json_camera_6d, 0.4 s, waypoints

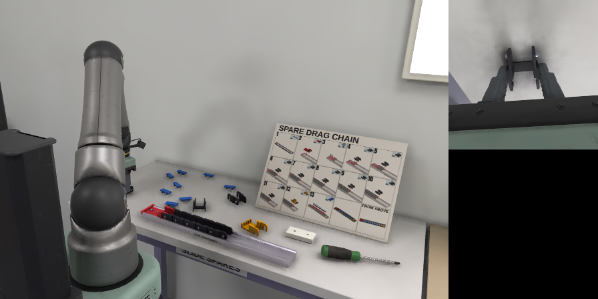R -366 136 1364, -2 95 33, 77 22 -60, 42. Base. Camera 603, 2 -95 -32
{"arm": {"position": [-0.366, 0.136, 1.364], "rotation": [0.644, -0.237, 0.728, 0.765, 0.224, -0.604], "gripper": 0.042}, "base": [0.000, 0.000, 0.000]}

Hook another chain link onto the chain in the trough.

{"arm": {"position": [-0.349, 0.110, 1.340], "rotation": [0.650, -0.235, 0.723, 0.760, 0.227, -0.609], "gripper": 0.032}, "base": [0.000, 0.000, 0.000]}
